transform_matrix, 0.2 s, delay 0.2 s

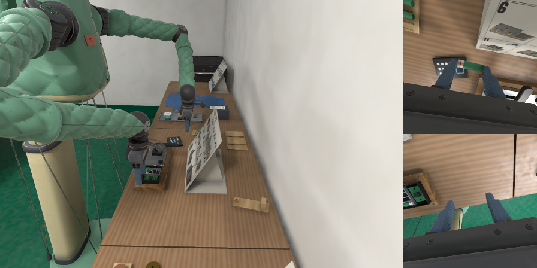R 398 -361 182, 0 0 -100, 0 -100 0, 60. L 547 206 138, 0 8 -100, -7 -99 -8, 49. Base. Camera 603 -1183 745, 1 91 -42, 100 0 3
right matrix: 1.000 0.002 -0.004 0.398 0.002 -1.000 0.002 -0.361 -0.004 -0.002 -1.000 0.182; gripper: 0.060
left matrix: 0.997 -0.075 0.003 0.547 -0.075 -0.994 0.083 0.206 -0.003 -0.083 -0.997 0.138; gripper: 0.049
base: 0.000 0.000 0.000

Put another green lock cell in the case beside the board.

right matrix: 1.000 0.002 -0.004 0.398 0.002 -1.000 0.002 -0.362 -0.004 -0.002 -1.000 0.182
left matrix: 0.999 -0.049 0.003 0.505 -0.049 -0.991 0.128 0.103 -0.003 -0.128 -0.992 0.153; gripper: 0.039
